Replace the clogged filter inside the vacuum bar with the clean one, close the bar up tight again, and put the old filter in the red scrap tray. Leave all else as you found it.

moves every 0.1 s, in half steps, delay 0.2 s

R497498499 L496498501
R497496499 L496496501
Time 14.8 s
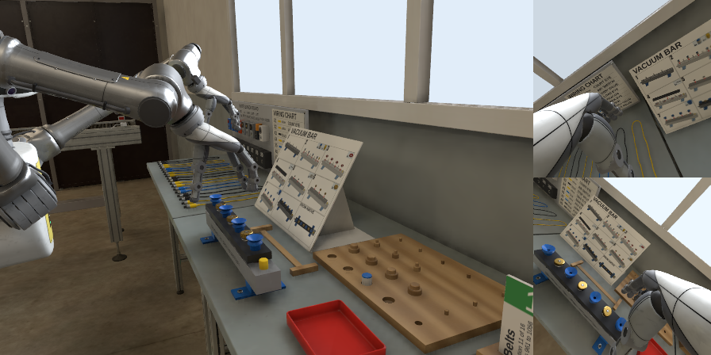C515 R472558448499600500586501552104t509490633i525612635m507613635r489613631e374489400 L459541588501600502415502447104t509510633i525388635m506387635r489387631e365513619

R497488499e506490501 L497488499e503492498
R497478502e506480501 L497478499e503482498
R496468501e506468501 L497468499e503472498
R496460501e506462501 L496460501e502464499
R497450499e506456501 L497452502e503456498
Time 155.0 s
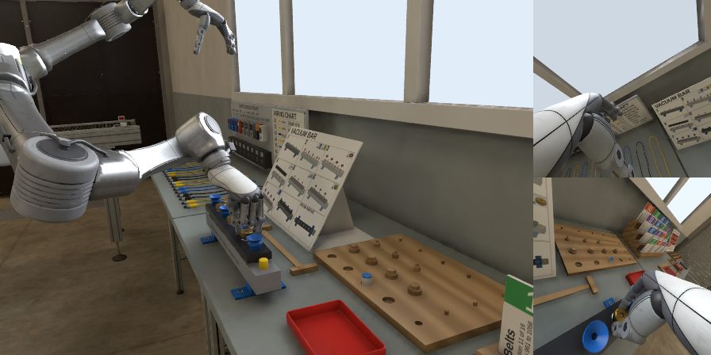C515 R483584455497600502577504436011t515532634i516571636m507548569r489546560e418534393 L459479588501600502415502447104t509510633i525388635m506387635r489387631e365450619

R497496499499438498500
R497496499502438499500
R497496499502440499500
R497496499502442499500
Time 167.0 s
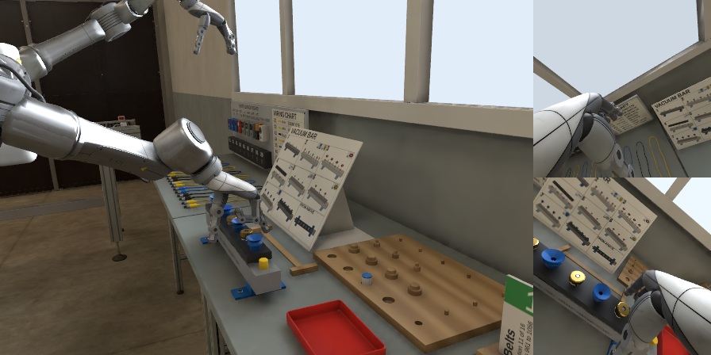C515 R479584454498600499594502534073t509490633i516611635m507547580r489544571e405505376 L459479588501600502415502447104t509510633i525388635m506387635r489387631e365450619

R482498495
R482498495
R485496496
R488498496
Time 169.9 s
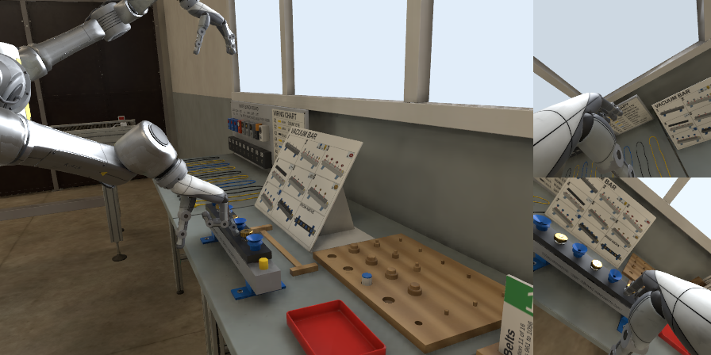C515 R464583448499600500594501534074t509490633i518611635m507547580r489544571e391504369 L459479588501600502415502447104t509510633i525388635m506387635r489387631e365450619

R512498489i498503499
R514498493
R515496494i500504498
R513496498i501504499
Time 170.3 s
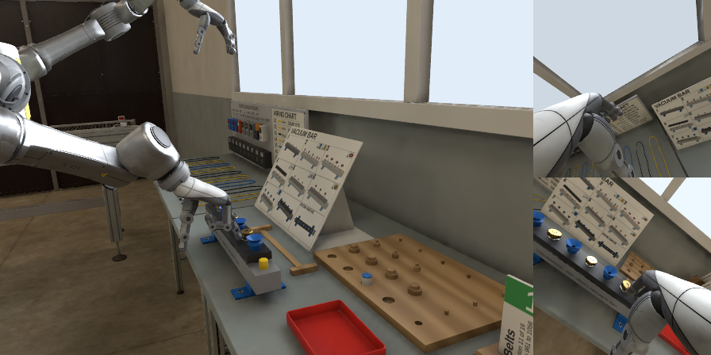C515 R466584445499600500594501533073t509490633i515610635m507547580r489544571e391503369 L459479588501600502415502447104t509510633i525388635m506387635r489387631e365450619

R512496499
R513496501i501504499
R515496504i502504499
R514496510
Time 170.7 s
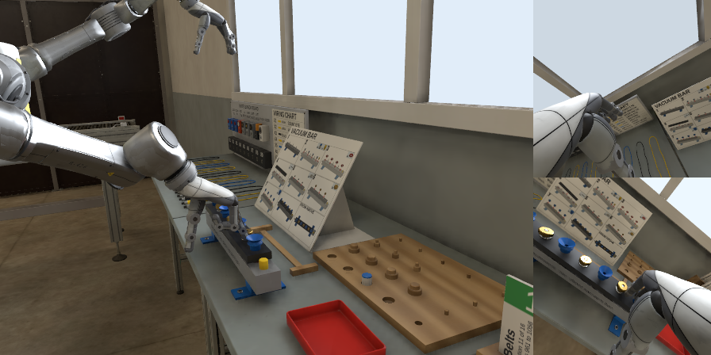C515 R470583445499600500594501533073t509490633i515611634m507547580r489544571e393502370 L459479588501600502415502447104t509510633i525388635m506387635r489387631e365450619

R511498512i501501500
R507498514i501500500
R506496515i501499500
R503496518i501499500
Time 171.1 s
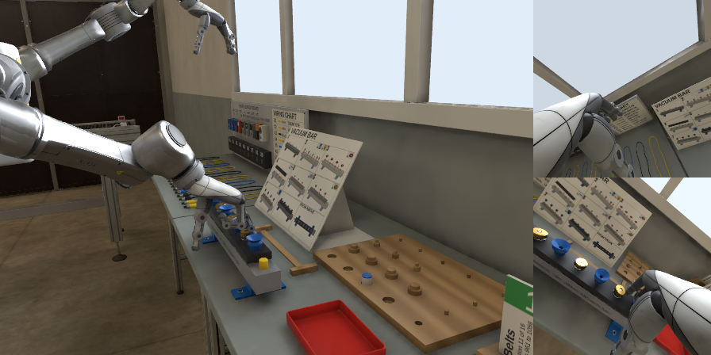C515 R473583447499600500594501533075t509490633i516615633m507547580r489544571e397502372 L459479588501600502415502447104t509510633i525388635m506387635r489387631e365450619

R500498517i501498501
R497498517i500499501
R494498516e515504507
R495496511
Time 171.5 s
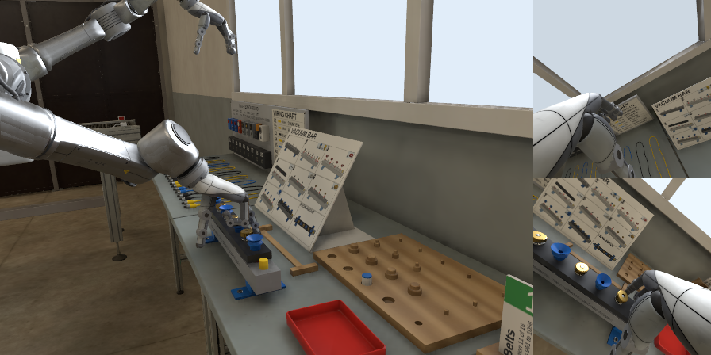C515 R474583450499600500594501533075t509490633i517614634m507547580r489544571e400504373 L459479588501600502415502447104t509510633i525388635m506387635r489387631e365450619

Ri500498500
hold
R496498501
hold
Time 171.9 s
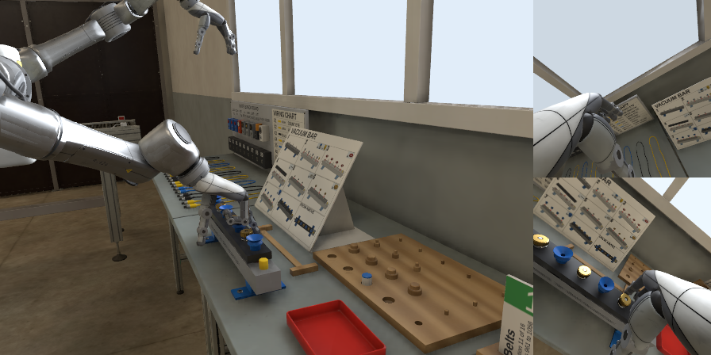C515 R474583452499600500594501533074t509490633i517612634m507547580r489544571e401503373 L459479588501600502415502447104t509510633i525388635m506387635r489387631e365451619

R491498504
R487498509i500501500
R484500511
R484498511
R484498509
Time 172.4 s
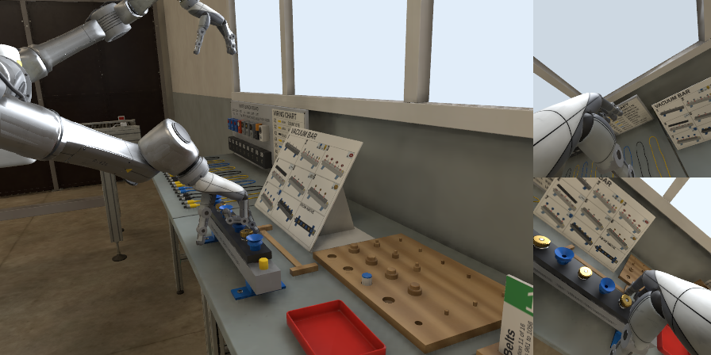C515 R473583453499600500594501533074t509490633i516612634m507547580r489544571e401505374 L459479588501600502415502447104t509510633i525388635m506387635r489387631e365451619

R483498507
R482498503
R482496503
R483496500
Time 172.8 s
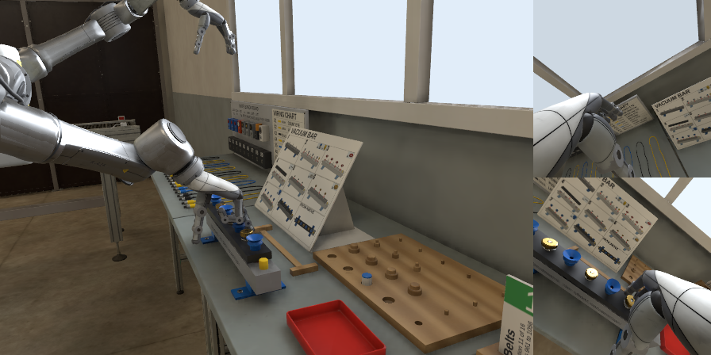C515 R470583455499600500594501533074t509490633i517612634m507547580r489544571e400506373 L459479588501600502415502447104t509510633i525388635m506387635r489387631e365451619

R482498498
hold
hold
hold
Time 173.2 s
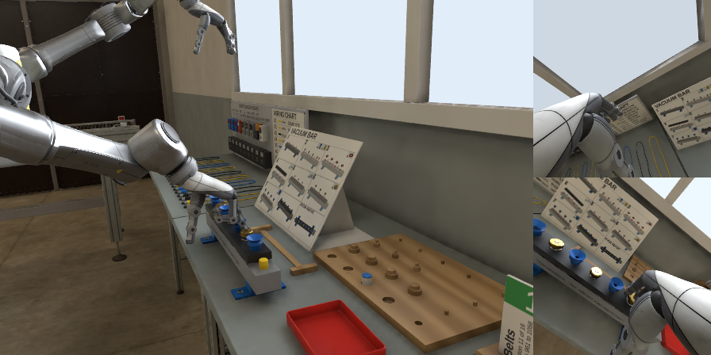C515 R467583454499600500594501533074t509490633i517612634m507547580r489544571e398506372 L459479588501600502415502447104t509510633i525388635m506387635r489387631e365451619

hold
hold
R492496496
R488496494
R484498491
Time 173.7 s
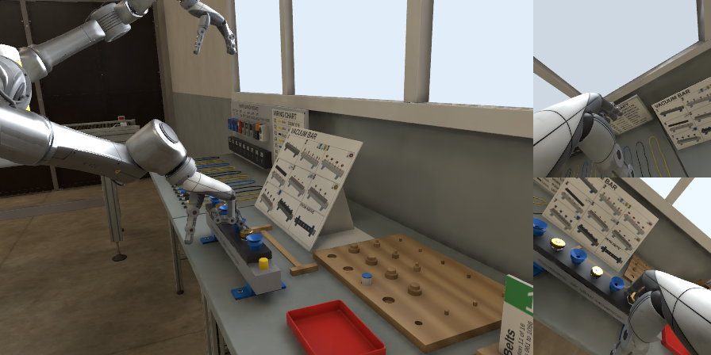C515 R467583454499600500594501533074t509490633i517612635m507547580r489544571e398506372 L459479588501600502415502447104t509510633i525388635m506387635r489387631e365451619

R486498490
R489498488
R491496487
R493496486i498501499
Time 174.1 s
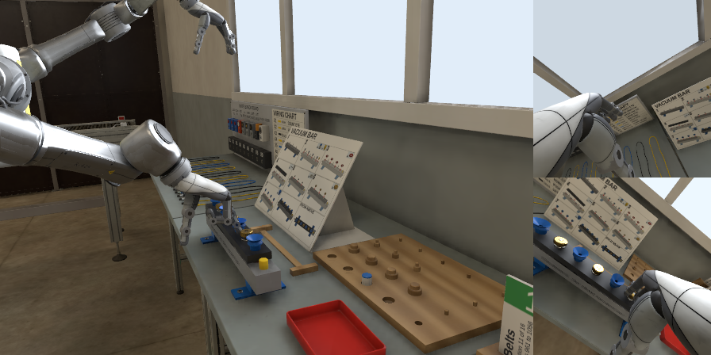C515 R465583452499600500594501534074t509490633i518612635m507547580r489544571e395505371 L459479588501600502415502447104t509510633i525388635m506387635r489387631e365451619

R494498485e492488496
R497498482i496501499
R500498483
Ri497504498
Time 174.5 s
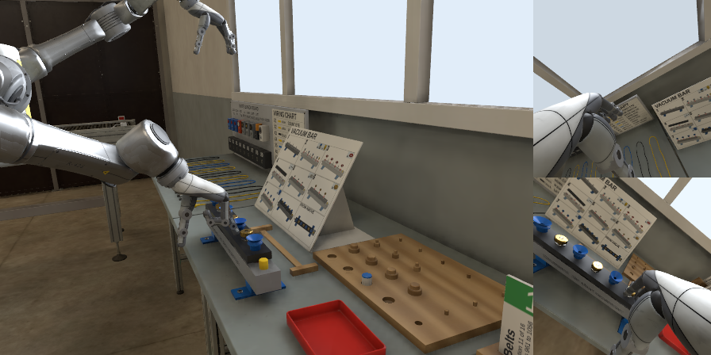C515 R464583449499600500594501534072t509490633i518609635m507547580r489544571e392503370 L459479588501600502415502447104t509510633i525388635m506387635r489387631e365450619

hold
Ri501503499
hold
hold
hold
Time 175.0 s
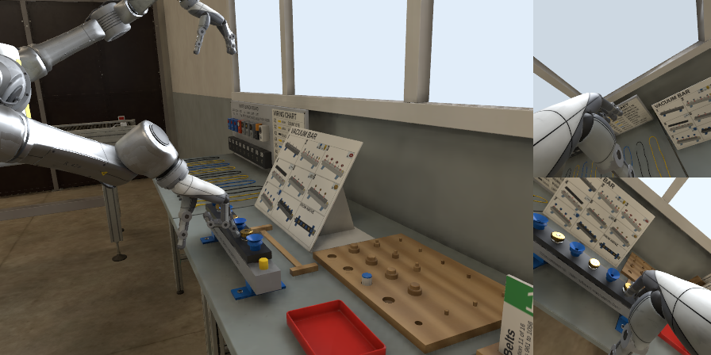C515 R464583448499600500594501533072t509490633i516609635m507547580r489544571e392503370 L459479588501600502415502447104t509510633i525388635m506387635r489387631e365450619

R501498494
R502498489
R506498488
R508496490
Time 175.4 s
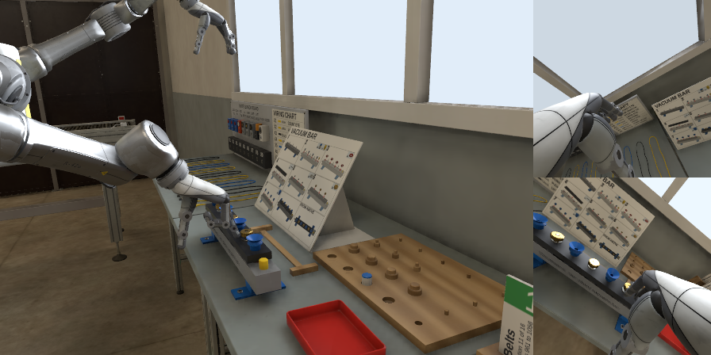C515 R465583447499600500594501533072t509490633i516608635m507547580r489544571e391503369 L459479588501600502415502447104t509510633i525388635m506387635r489387631e365450619

R510496493
R510498493i500506498
R511498495
R512498496i500507497
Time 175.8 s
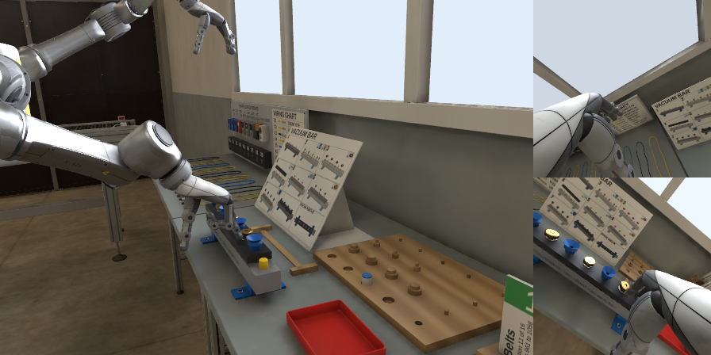C515 R467583445499600500594501533072t509490633i516608636m507547580r489544571e392502370 L459479588501600502415502447104t509510633i525388635m506387635r489387631e365450619

R513496501i500507497
R512496504i501508497
R507496503
Ri501508497
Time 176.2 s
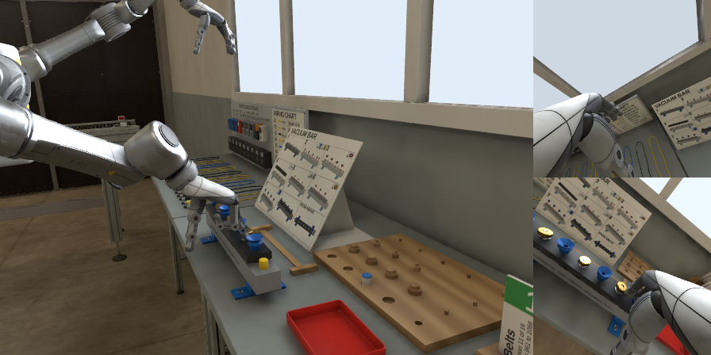C515 R470583445499600500594501533073t509490633i516610635m507547580r489544571e394501370 L459479588501600502415502447104t509510633i525388635m506387635r489387631e365450619

Ri501508497
Ri501508497
hold
R503498505
R507496507
R510496510
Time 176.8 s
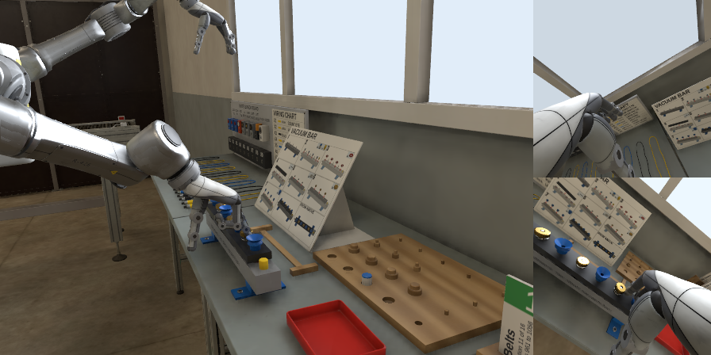C515 R471583445499600500594501533074t509490633i516612634m507547580r489544571e395501371 L459479588501600502415502447104t509510633i525388635m506387635r489387631e365450619

R508496512i502506498
R505496514
R503496515i502502499
R501496516i500497501
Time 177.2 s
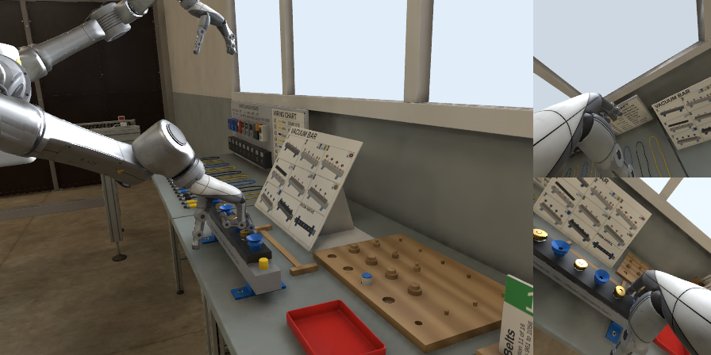C515 R473583447499600500594501533076t509490633i517616633m507547580r489544571e397501372 L459479588501600502415502447104t509510633i525388635m506387635r489387631e365450619

R499496516i499495501
R496498515i499497501
R493498515
hold
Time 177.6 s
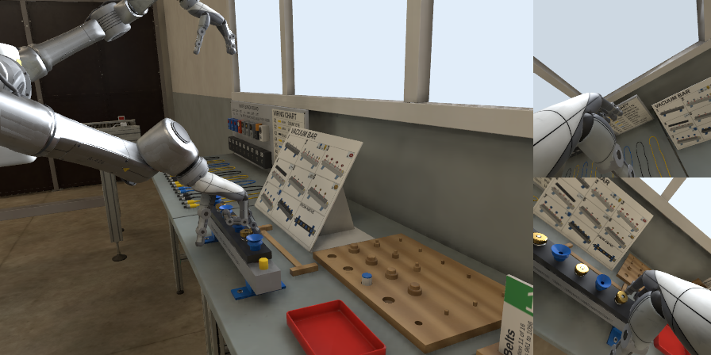C515 R474583450499600500594501533074t509490633i516613634m507547580r489544571e400502373 L459479588501600502415502447104t509510633i525388635m506387635r489387631e365450619

hold
hold
R505498504500502500500t501505501
R516498509500506500500t501508501
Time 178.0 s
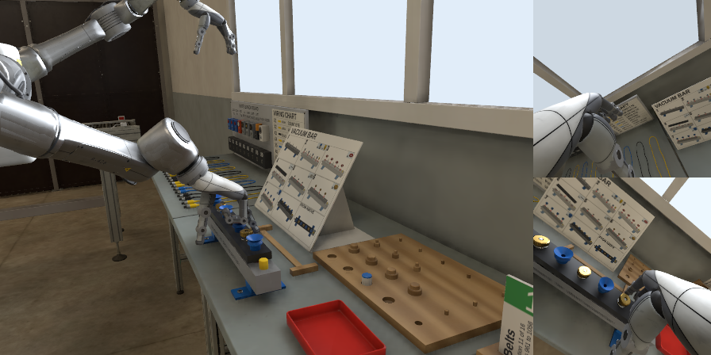C515 R474583451499600500594501533074t509490633i516613634m507547580r489544571e400503373 L459479588501600502415502447104t509510633i525388635m506387635r489387631e365450619

R520498511500514500500t502511501
R521498510499520498500t502511500i500501500
R517498507499526498500t502511500
R515498507500530500500t502510500
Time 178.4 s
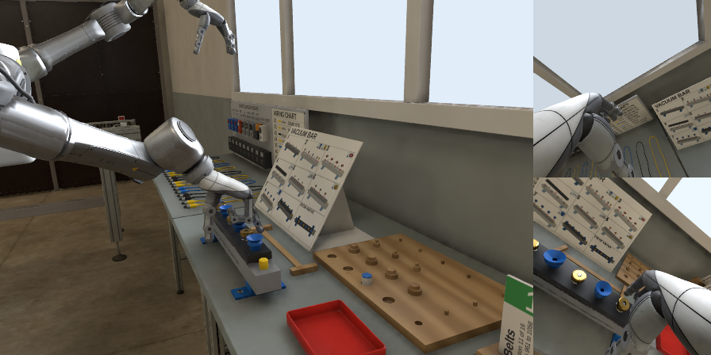C515 R478583453499600500597501525062t511502634i516611635m507547580r489544571e404507375 L459479588501600502415502447104t509510633i525388635m506387635r489387631e365450619

R513498505500534500500t502510500e524542520
R512498506499538498500t502511500
R509498506499540498500t502511500
R506498505500540500500t500512499i500481504m500500499r500500499
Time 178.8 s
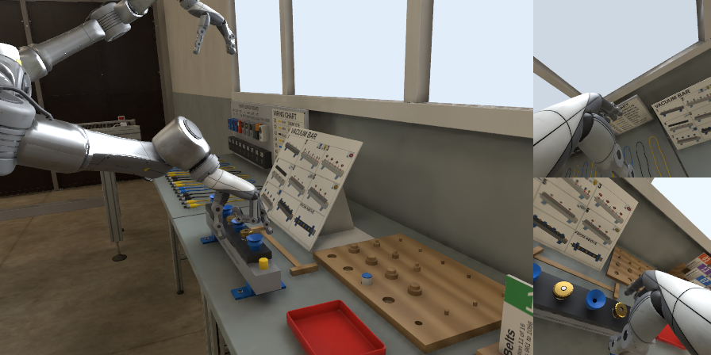C515 R481583454499600500600501501049t513514634i516612634m507547580r489544571e408515379 L459479588501600502415502447104t509510633i525388635m506387635r489387631e365450619

R505498504500538500500t500498500i500495501m500500501r500499500
R504498502499536498500t500498500i500495500
R501498502497532499500t500499500i500500498r500500501
R499496503498528501500t500501500i500493499
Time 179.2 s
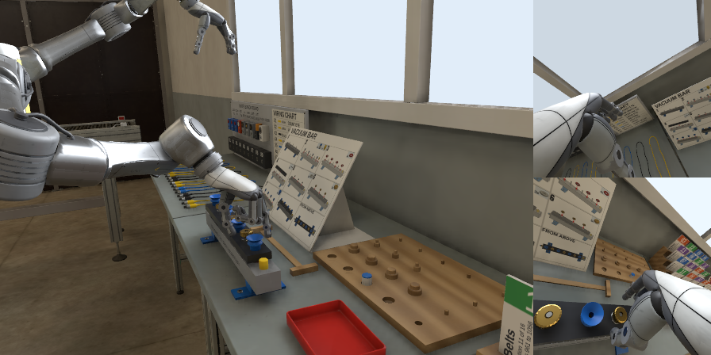C515 R483583455499600501596501474040t513519634i516603636m507547580r489543571e412525384 L459479588501600502415502447104t509510633i525388635m506387635r489387631e365450619

R498498501500522500500i500491500
R498498501500516500500i500490500e513512515
Ri500489500
Ri500489500
